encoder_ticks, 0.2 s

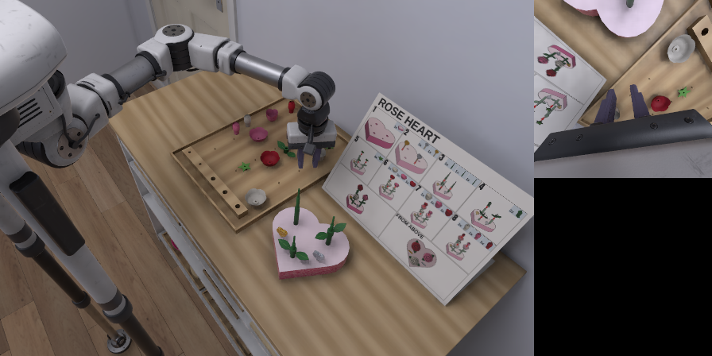R joints -6 89 90 97 91 90 52, 631 -359 122, 0 0 -100, -60 80 0, 26. Torso joints 690. Base. Camera 3 -637 858, 55 35 -76, 54 -84 0
1983,3065,3073,3149,3081,3073,2643,26,690,0,0,2048

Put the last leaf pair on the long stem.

1920,3051,3093,3151,3096,3055,2720,26,690,0,0,2048
